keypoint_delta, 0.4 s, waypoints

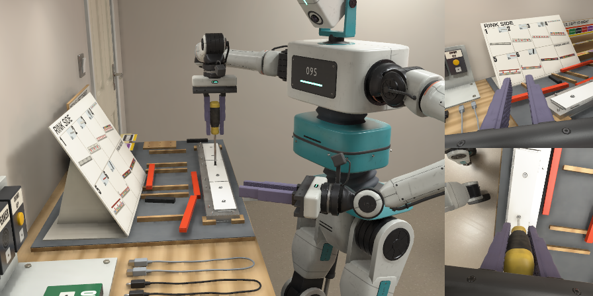R -27 381 1488, 0 100 0, -100 0 -8, 29. L 50 401 1045, -94 0 34, 34 0 94, 24. Base. Camera 531, 0 28 96, 100 1 0

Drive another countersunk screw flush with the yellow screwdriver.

R497502502478500467521500530 L500500500500500500499500500 B500500500
